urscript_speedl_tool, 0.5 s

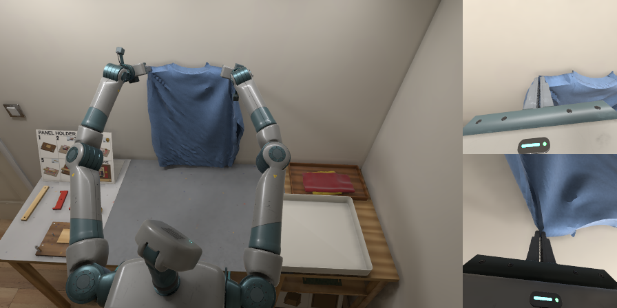R 12 700 1246, -14 40 90, -95 -31 -1, 4. L -377 698 1256, 21 40 89, 95 -30 -9, 4. Base. Camera 1349, 1 70 71, 100 -2 0

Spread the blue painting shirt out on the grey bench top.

speedl(in_tool([0.100, -0.010, -0.024, 0.04, 0.11, 0.02]), a=5) # right
rq_move(248) # right
speedl(in_tool([-0.097, -0.028, -0.017, 0.05, -0.10, -0.04]), a=5) # left
rq_move(248) # left
set_base([0.000, 0.000, 0.000])
